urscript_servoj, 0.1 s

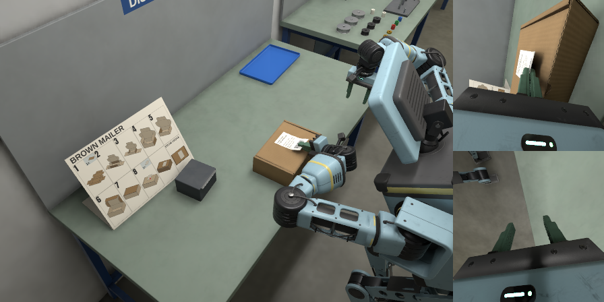R joints 147 60 -85 113 111 -108 -33, 438 -299 192, 1 0 -100, 100 0 1, 59. L joints 122 20 -95 127 19 -89 10, 527 -16 102, 88 -26 -40, -41 0 -91, 0. Torso joints 303. Base. Camera 179 958 1102, 41 -56 -72, -82 -58 -2
servoj([2.5621, 1.0509, -1.4826, 1.9777, 1.9377, -1.8815, -0.5761]) # right
rq_move(118) # right
servoj([2.1248, 0.3563, -1.6521, 2.2132, 0.3270, -1.5519, 0.1705]) # left
rq_move(255) # left
set_torso([0.303])
set_base([0.000, 0.000, 0.0000])

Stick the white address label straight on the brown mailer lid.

servoj([2.1309, 0.3564, -1.6439, 2.2144, 0.3378, -1.5543, 0.1660]) # left
rq_move(222) # left
set_base([0.000, 0.000, 0.0001])
